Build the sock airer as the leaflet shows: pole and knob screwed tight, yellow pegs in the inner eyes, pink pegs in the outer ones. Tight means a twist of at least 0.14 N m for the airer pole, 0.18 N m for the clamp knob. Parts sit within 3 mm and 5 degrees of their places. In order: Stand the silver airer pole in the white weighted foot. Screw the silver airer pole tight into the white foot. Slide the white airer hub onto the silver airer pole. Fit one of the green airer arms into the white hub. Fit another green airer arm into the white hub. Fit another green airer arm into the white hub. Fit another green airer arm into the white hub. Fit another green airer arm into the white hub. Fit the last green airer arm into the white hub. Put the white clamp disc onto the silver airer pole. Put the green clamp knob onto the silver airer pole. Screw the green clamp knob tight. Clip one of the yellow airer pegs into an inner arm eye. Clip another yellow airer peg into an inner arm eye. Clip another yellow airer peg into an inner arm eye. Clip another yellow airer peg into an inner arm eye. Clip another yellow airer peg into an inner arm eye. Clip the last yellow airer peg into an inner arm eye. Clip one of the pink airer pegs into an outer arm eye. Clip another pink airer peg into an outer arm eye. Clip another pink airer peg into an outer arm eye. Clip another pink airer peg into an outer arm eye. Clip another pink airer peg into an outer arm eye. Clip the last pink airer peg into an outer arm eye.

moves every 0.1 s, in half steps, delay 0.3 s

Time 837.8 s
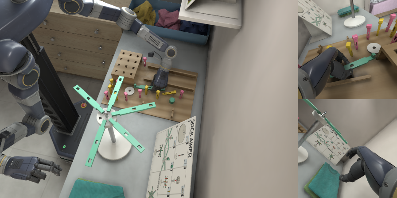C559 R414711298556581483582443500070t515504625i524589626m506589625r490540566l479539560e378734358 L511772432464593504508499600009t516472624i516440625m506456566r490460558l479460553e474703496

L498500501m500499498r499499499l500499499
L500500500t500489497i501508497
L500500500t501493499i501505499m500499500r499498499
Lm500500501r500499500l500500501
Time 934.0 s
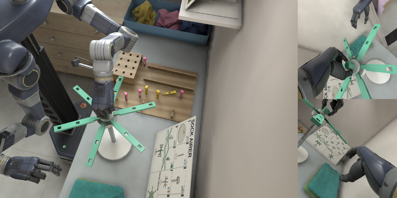C559 R414711298556581483582443500070t515504625i524589626m506589625r490540566l479539560e378734357 L462689350515599496522500597014t515473624i515433625m506455563r490457556l478458551e477683437

L499504502500534500500
L499504502500534500500
L497504503500536500500
L497504503500536500500
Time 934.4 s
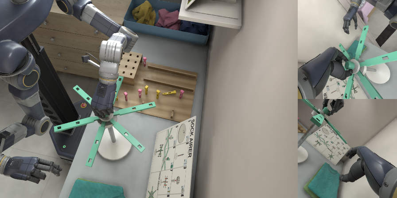C559 R414711298556581483582443500070t515504625i524589626m506589625r490540566l479539560e378734357 L462689350514599492547500588014t515473624i515433625m506455563r490457556l478458551e477683437

L499504502500534500500
L499504502500534500500
L499504502502534499500
L499504502502532499500
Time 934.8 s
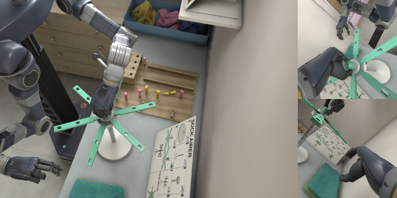C559 R414711298556581483582443500070t515504625i524589626m506589625r490540566l479539560e378734357 L462690350511599489568501573014t515473624i515433625m506455563r490457556l478458551e476682436

L499504504500530500500
L499504504500524500500
L499504502500518500500
hold
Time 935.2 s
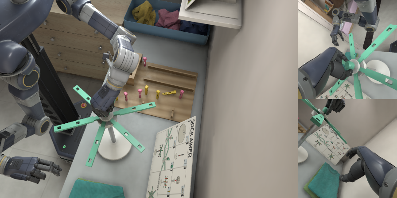C559 R414711298556581483582443500070t515504625i524589626m506589625r490540566l479539560e378734357 L462690349508599487584500554014t515473624i515433625m506455563r490457556l478458551e475679432

L499504504499504498500
hold
L499504502502500499500
hold
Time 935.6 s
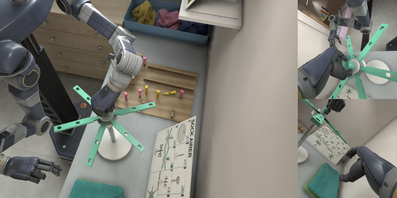C559 R414711298556581483582443500070t515504625i524589626m506589625r490540566l479539560e378734357 L462690349506599486589501545014t515473624i515433625m506455563r490457556l478458551e474677430

hold
Lt501486497i502515496
Lt501494499i501506499
Lt500501500i500499500
Lt500502500i500498500
Lt500503500i500497500
Lt500504500i500497500
Lt500506500i500494500m500501504r500501502l500501501
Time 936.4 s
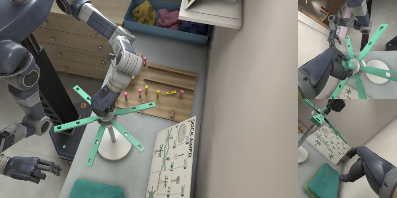C559 R414711298556581483582443500070t515504625i524589626m506589625r490540566l479539560e378734357 L462690350507599486589500545017t515475624i515431626m506455563r490457556l478458551e474677430

Lm500502507r500502506l500502505
Li500497500m500502507l500501504
Lm500501507r500501503
Lm500500505r500500502l500500502
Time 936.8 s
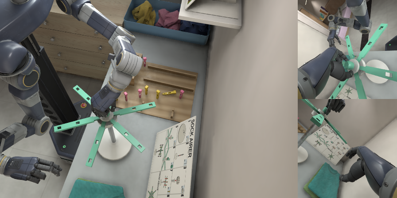C559 R414711298556581483582443500070t515504625i524589626m506589625r490540566l479539560e378734357 L462690350507599487589500545024t515480624i515426626m506455565r490458557l478459552e474677430

Lr500500502
hold
Lr500500502l501500502
Lr500500503l501501503
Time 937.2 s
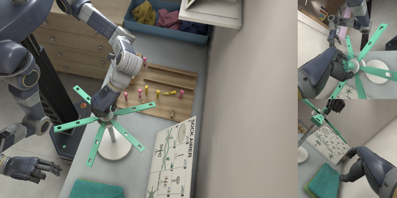C559 R414711298556581483582443500070t515504625i524589626m506589625r490540566l479539560e378734357 L462690350507599486589500545026t515481624i515425626m506457574r490459563l478460557e474677430

Lr500500502l500500502
L499502502501490502500l500500501
L499502502504478505500
L498502501506474505500
L498500501506472505500
L498502501506472505500
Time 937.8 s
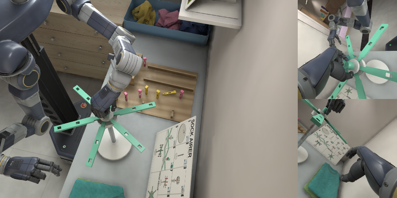C559 R414711298556581483582443500070t515504625i524589626m506589625r490540566l479539560e378734357 L462690350507599487588500547026t515481624i515425626m506457574r490459566l478461559e474677430

L500502500506472505500
L501502502506472507500
L501502502506472507500
L498500501506472505500
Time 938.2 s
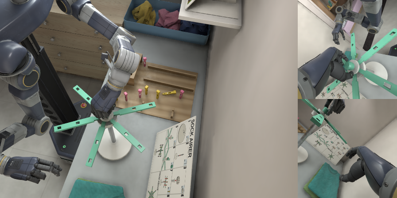C559 R414711298556581483582443500070t515504625i524589626m506589625r490540566l479539560e378734357 L462690349505600492576501565026t515481624i515425626m506457574r490459566l479461559e474679432

L498500499506474505500
L498502501503482503500
hold
hold
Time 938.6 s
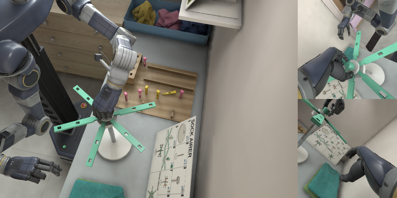C559 R414711298556581483582443500070t515504625i524589626m506589625r490540566l479539560e378734357 L462689349501600498560501580026t515481624i515425626m506457574r490459566l479461559e475681433

hold
Lt500495500i500506500
hold
Li500506500
Lt500496500i500506500
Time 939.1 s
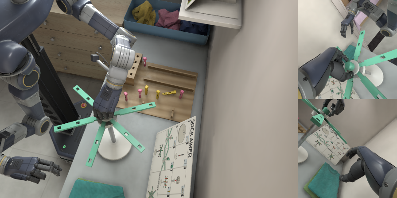C559 R414711298556581483582443500070t515504625i524589626m506589625r490540566l479539560e378734357 L462689349500600499554500584026t515481624i515425626m506457574r490459566l479461559e475681433

Li500506500
Lt500501500i500506500
Lt501498500i501504499
Lt501492499i501507498m500500498r500500498l500500498
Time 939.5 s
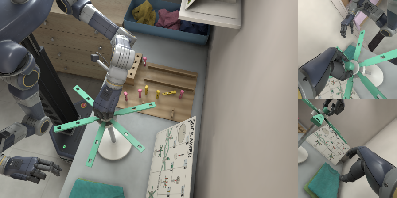C559 R414711298556581483582443500070t515504625i524589626m506589625r490540566l479539560e378734357 L462689349500600499554501584018t515477624i515431626m507457574r490459566l479461559e475681433

Lt501491498m500500497r500500497
Lt501490498i501509498m500500497l501500497
Lm500500497r500500497
Lm500500497r500500497l501499498
Lm500500497l500500498
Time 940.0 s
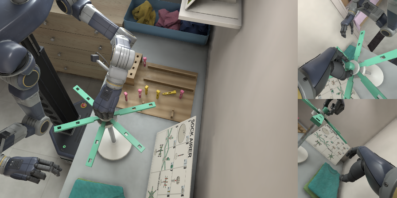C559 R414711298556581483582443500070t515504625i524589626m506589625r490540566l479539560e378734357 L462689349500600499554501584016t515476624i515434626m507457572r490459564l478461558e475681433

Lm500500497r500500497l500500498
Lt501490498i502510497m500500497l500500498
Lm500500497r500499497l500499498
hold
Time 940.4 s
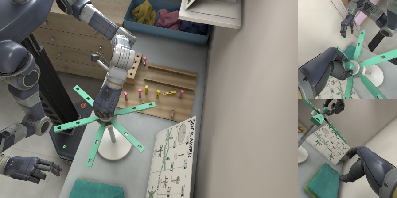C559 R414711298556581483582443500070t515504625i524589626m506589625r490540566l479539560e378734357 L462689349500600499554501584015t515476624i515434626m507456568r490459561l479460555e475681433

Lt501491498i501509498m500499498r500499498l500499498
hold
hold
Lm500499499r499499499l500499499
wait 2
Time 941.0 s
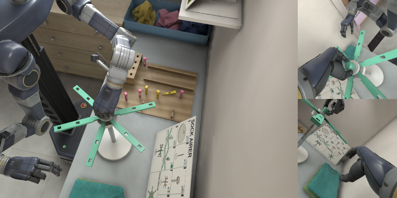C559 R414711298556581483582443500070t515504625i524589626m506589625r490540566l479539560e378734357 L462689349500600499554501584016t515475624i515434626m507455564r490458557l478459551e475681433

Lt501494499i501506499m500500501r500501501l500501501
Lt500503500i500497500m500501502r500501502l500501502
Lt500505500i500495500m500501503r500501503
Lm500500503l501500502
Lm500500503r500500502
Lr500500502l501500502
Lt500499500i500501500m500500502
Lt500496500i500504500
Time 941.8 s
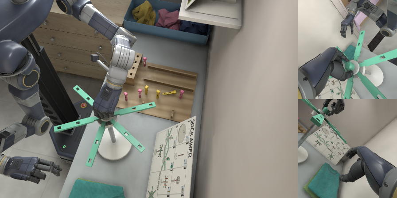C559 R414711298556581483582443500070t515504625i524589626m506589625r490540566l479539560e378734357 L462689349500600499554501584022t515479624i515430626m507456566r490459559l478459553e475681433

Lt501490499i501510499r500500501
Lt501487498i501513498m500500501
Lt498489498i502512498l500501501
Lt497489498i502511497r500500501
Lt497489498i504511497
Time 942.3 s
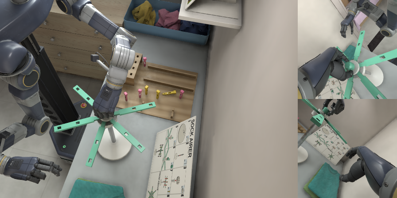C559 R414711298556581483582443500070t515504625i524589626m506589625r490540566l479539560e378734357 L462689349500600499554501584018t515477624i515433626m507455568r490459561l479459555e475681433

Lt496488498i504511497
Lt496487498i505512497m500500501
Lt496486498i505513497
Lt497486498i504514497
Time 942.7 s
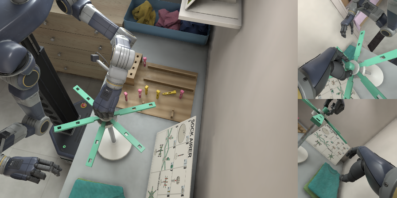C559 R414711298556581483582443500070t515504625i524589626m506589625r490540566l479539560e378734357 L462689349500600499554501584016t512475624i517434626m507455569r490459562l478460556e475681433

Lt498485499i502514497
Li500514497
Lt497498500i503503499
Lt496501500i504500500
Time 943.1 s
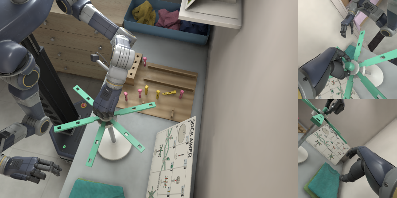C559 R414711298556581483582443500070t515504625i524589626m506589625r490540566l479539560e378734357 L462689349500600499554501584011t504472624i526437626m507455570r490459562l478460556e475681433

Lt495503500i503498500
Lt500505500i500496500r500500501
Lt507508500i493493500
Lt514509500i486492500
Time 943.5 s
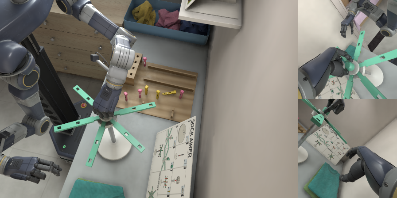C559 R414711298556581483582443500070t515504625i524589626m506589625r490540566l479539560e378734357 L462689349500600499554501584007t498469624i532439626m507455570r490459562l478460556e475681433

Lt516507500i485494500
Lt511501499i489499499
Lt506494499i496506499
Lt502488498i499512498
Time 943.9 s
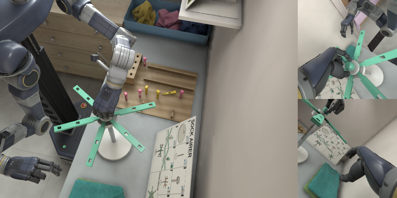C559 R414711298556581483582443500070t515504625i524589626m506589625r490540566l479539560e378734357 L462689349500600499554501584018t504476625i526432626m507455570r490459563l478460556e475681433

Lt502488498i501512498
Lt499489498
Lt497489498i503511497
Lt496489498i504511497
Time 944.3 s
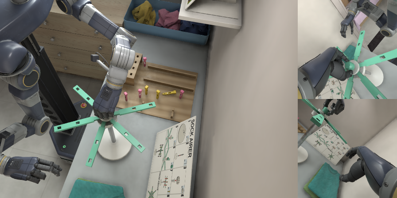C559 R414711298556581483582443500070t515504625i524589626m506589625r490540566l479539560e378734357 L462689349500600499554501584016t515476624i516433626m507455570r490459563l478460556e475681433

Lt495488498i505512497
Lt495487498i505513497
Lt496486498i505514497
Lt498485499i504514497
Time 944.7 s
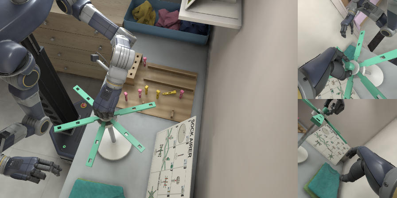C559 R414711298556581483582443500070t515504625i524589626m506589625r490540566l479539560e378734357 L462689349500600499554501584015t511475624i518434626m507455570r490459563l478460556e475681433

Lt500486499i501514497
Li498513497
Lt496500500i502501500
Lt495503500i504499500
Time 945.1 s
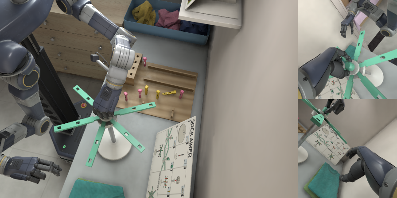C559 R414711298556581483582443500070t515504625i524589626m506589625r490540566l479539560e378734357 L462689349500600499554501584008t502470624i529438626m507455570r490459563l478460556e475681433

Lt497504500i502497499
Lt504507500i497494499
Lt512509500i489492500
Lt516508500i485493500
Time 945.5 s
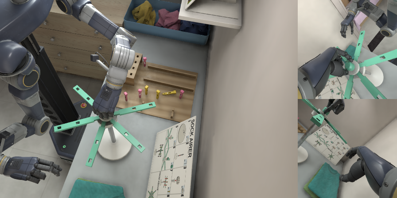C559 R414711298556581483582443500070t515504625i524589626m506589625r490540566l479539560e378734357 L462689349500600499554501584008t496470624i533439626m507455570r490459563l478460556e475681433

Lt513504500i487497500
Lt508497499i493503499
Lt503490499i498510499
Lt501487498i500513498
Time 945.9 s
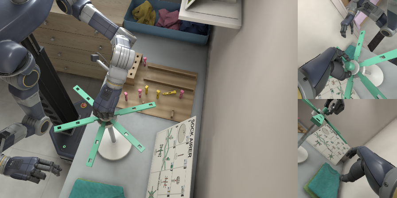C559 R414711298556581483582443500070t515504625i524589626m506589625r490540566l479539560e378734357 L462689349500600499554500584021t510478624i520430626m507455570r490459563l478460556e475681433

Lt498489498i501511498
Li503511498
Lt497489498i504511497
Lt496488498i505512497
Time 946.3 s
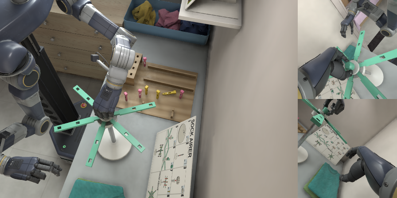C559 R414710298556581483582443500070t515504625i524589626m506589625r490540566l479539560e378734357 L462689349500600499554501584016t514475624i515434626m507455570r490459563l478460556e475681433

Lt496487498i505512497
Lt496486498i505513497
Lt497485498i503514497
Lt498485499i501514497
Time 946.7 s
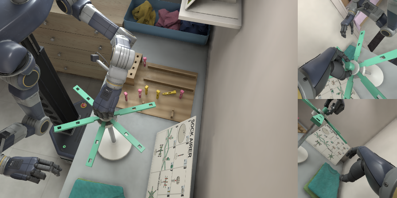C559 R414711298556581483582443500070t515504625i524589626m506589625r490540566l479539560e378734357 L462689349500600499554501584015t510475624i520435626m507455570r490459563l478460556e475681433

Li499514497
Lt496498500i503503500
Lt495501499i504500499
Lt496503499i503498499
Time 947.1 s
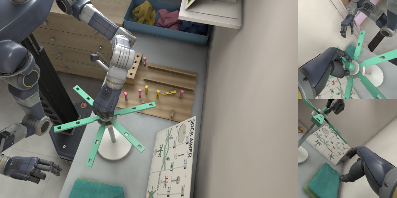C559 R414710298556581483582443500070t515504625i524589626m506589625r490540566l479539560e378734357 L462689349500600499554501584008t501469625i529439626m507455570r490459563l478460556e475681433

Lt501506500i499495499
Lt508509500i491492500
Lt515509500i485492500
Lt515506500i485495500
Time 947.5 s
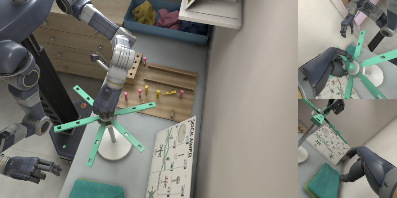C559 R414711298556581483582443500070t515504625i524589626m506589625r490540566l479539560e378734357 L462689349500600499554500584008t496470624i533439625m507455570r490459563l478460556e475681433

Lt510500500i491501500
Lt505493499i497508499
Lt502487498i500512498
Lt499488498i501512498
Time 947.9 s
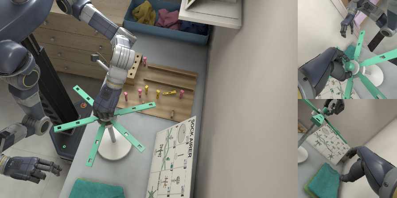C559 R414711298556581483582443500070t515504625i524589626m506589625r490540566l479539560e378734357 L462689349500600499554501584022t512479624i517430625m507455570r490459563l478460556e475681433

Lt498489498i502511498
Lt497489498i503511497
Lt497488498i505511497
Lt496487498i505512497
Lt496486498i505512497
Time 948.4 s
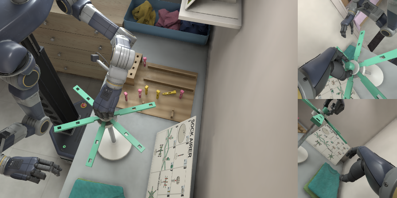C559 R414710298556581483582443500070t515504625i524589626m506589625r490540566l479539560e378734357 L462689349500600499554501584016t513476624i516434626m507455570r490459563l478460556e475681433

Lt497486498i504513497
Lt498486499i502514497
Lt500486499i500514497
Lt496497500i503504500
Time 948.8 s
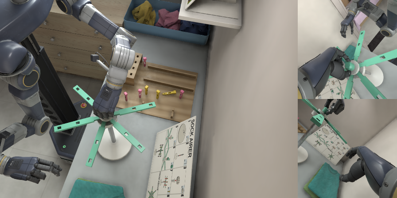C559 R414711298556581483582443500070t515504625i524589626m506589625r490540566l479539560e378734357 L462689349500600499554501584013t507473624i523436626m507455570r490459563l478460556e475681433

Lt495500500i503501500
Lt495502500i503498500
L499504502t499504500i501497499
L499504502t506507500i495493500
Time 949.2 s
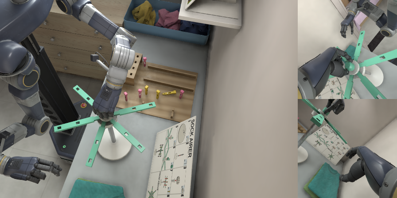C559 R414710298556581483582443500070t515504625i524589626m506589625r490540566l479539560e378734357 L462689349500600499554501584006t500468624i531440626m507455570r490459563l478460556e475681433

Lt514509500i488492500
Lt516508500i484493500
Lt512503499i488498499
Lt506496499i494505499
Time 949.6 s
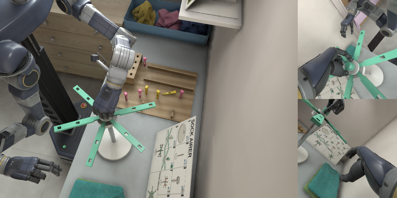C559 R414711298556581483582443500070t515504625i524589626m506589625r490540566l479539560e378734357 L462690349500600499554500584012t498472624i532436626m507455570r490459563l478460556e475681433

Lt503489498i499511498
Lt502487498i501512498
Lt499489498i502511498
Lt498489498i503511498
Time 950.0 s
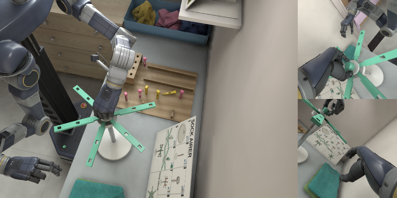C559 R414711298556581483582443500070t515504625i524589626m506589625r490540566l479539560e378734357 L462690349500600499554500584019t514478624i516432625m507455570r490459563l478460556e475681433

Lt497489498i504511497
Lt496488498i505512497
Lt496487498i505512497
Lt496486498i504513497
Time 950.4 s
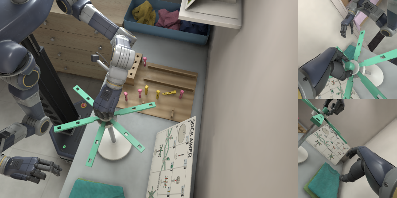C559 R414711298556581483582443500070t515504625i524589626m506589625r490540566l479539560e378734357 L462690349500600499554501584016t513475624i516434626m507455570r490459563l478460556e475681433

Lt498485499i503514497
Lt499485499i501514497
Li499513497
Lt497499500i503502500
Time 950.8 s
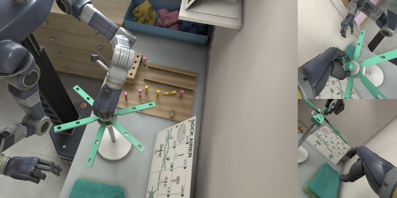C559 R414711298556581483582443500070t515504625i524589626m506589625r490540566l479539560e378734357 L462690349500600499554501584012t505473624i525436626m507455570r490459563l478460556e475681433

Lt496503500i504498500
Lt497504500
Lt502506500i497494500
Lt510509500i490492500
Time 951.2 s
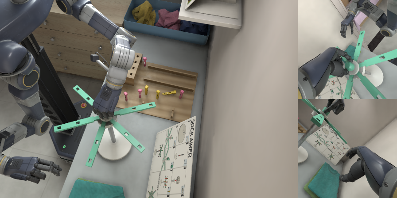C559 R414710298556581483582443500070t515504625i524589626m506589625r490540566l479539560e378734357 L462689349500600499554501584005t499468624i531440626m507455570r490459563l478460556e475681433

Lt516508500i485492500
Lt514505500i486496500
Lt509499499i492502499
Lt504492499i497509499
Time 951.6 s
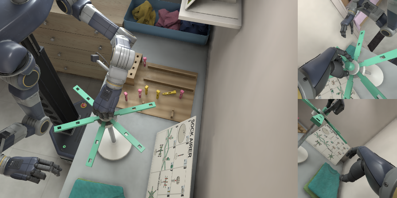C559 R414711298556581483582443500070t515504625i524589626m506589625r490540566l479539560e378734357 L462690349500600499554500584014t501474624i529434626m507455570r490459563l478460556e475681433

Lt502488498i500513498
Lt498489498i501512497
Lt498489498i503511497
Lt497489498i504511497
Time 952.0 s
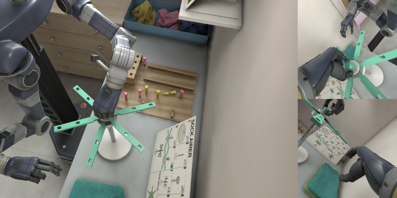C559 R414711298556581483582443500070t515504625i524589626m506589625r490540566l479539560e378734357 L462690349500600499554500584018t515477624i516433626m507455570r490459563l478460556e475681433

Lt497488498i505511497
Lt496487498i505512497
Lt496486498i504513497
Lt497486499i503513497
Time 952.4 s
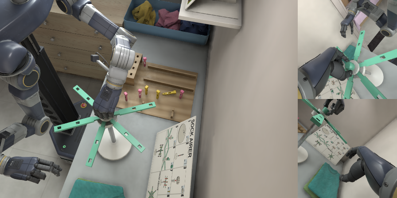C559 R414711298556581483582443500070t515504625i524589626m506589625r490540566l479539560e378734357 L462690349500600499554501584016t512475624i517434626m507455570r490459563l478460556e475681433

Lt499486499i502514497
Lt500486499i500514497
Lt496497500i503503500
Lt496501500i504500500
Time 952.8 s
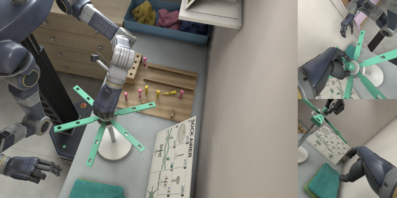C559 R414711298556581483582443500070t515504625i524589626m506589625r490540566l479539560e378734357 L462690349500600499554501584011t504472624i525436626m507455570r490459563l478460556e475681433

Lt496503500i504498500
Lt500505500i500496499
Lt507508500i493493499
Lt514509500i486492500
